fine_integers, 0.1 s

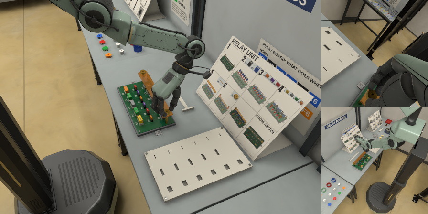R 535 -266 89, 0 -1 -100, -99 -14 0, 18, tips 20 37 148, 31 74 149, 8 74 149, -14 52 67. Base. Camera 227 -876 784, 30 64 -71, 91 -42 -1
53490,-26612,8939,23648,-20619,89,1792,1962,3720,14818,3072,7422,14937,784,7422,14889,-1367,5186,6739,0,0,0

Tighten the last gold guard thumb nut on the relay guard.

53481,-26664,9121,24180,-20071,72,1919,1920,3726,14821,3085,7499,14934,784,7500,14891,-1366,5196,6743,1,1,0
